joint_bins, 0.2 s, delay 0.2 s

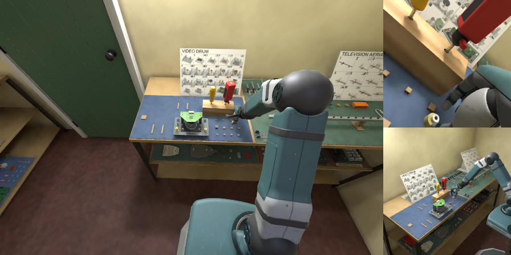R joints -2 36 112 -6 0, 629 39 38, 3 0 -100, 100 4 3, 12, tips 16 27 124, 16 66 125, 6 43 74. Torso joints 571. Base. Head 10 53. Camera 13 186 729, 59 11 -80, 18 -98 0

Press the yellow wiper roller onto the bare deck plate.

128 130 127 127 128 33 128 128 128 128 128 128 128 128 128 128 128 128 128 128 128
